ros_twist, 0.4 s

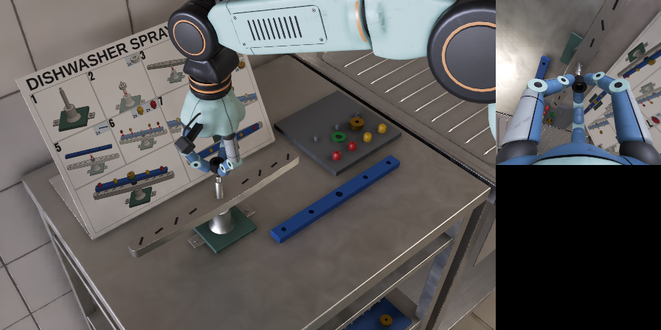R 489 322 158, 0 -1 -100, 98 21 0, 18, tips 0 -15 145, 15 9 146, -16 9 146. Camera -116 537 775, 66 -29 -70, -42 -91 -2

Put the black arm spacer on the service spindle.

twist: {linear: {x: -0.005, y: 0.004, z: -0.003}, angular: {x: 0.01, y: 0.01, z: 0.00}}
gripper: {position: 0.003}
thumb: {thumb_x: 0.000, thumb_y: 0.000, thumb_z: 0.000}
index: {index_x: 0.000, index_y: 0.000, index_z: 0.000}
middle: {middle_x: 0.000, middle_y: 0.000, middle_z: 0.000}
